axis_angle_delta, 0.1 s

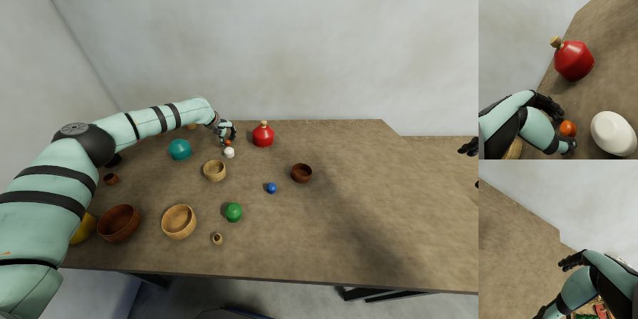R 478 -355 200, 0 1 -100, 93 -38 0, 81, tips 13 -10 103, 18 89 104, 3 89 105. L 704 193 23, 0 0 -100, -88 48 0, 37, tips 13 -15 105, 20 -65 106, 6 -64 106. Base. Head 12 32. Camera 194 18 433, 69 18 -70, 20 -98 -5

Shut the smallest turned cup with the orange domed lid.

right position: 0.0 0.0 0.0; thumb: 0.0 0.0 0.0
left position: -0.1 0.0 -0.7; rotation: 0.03 -0.79 0.61 0.1; gripper: 3.2; thumb: 0.0 -0.6 -0.1; index: 0.0 0.3 -0.1; middle: -0.1 0.3 -0.1
base: 0.0 0.0 0.0
head: 0.1 0.1
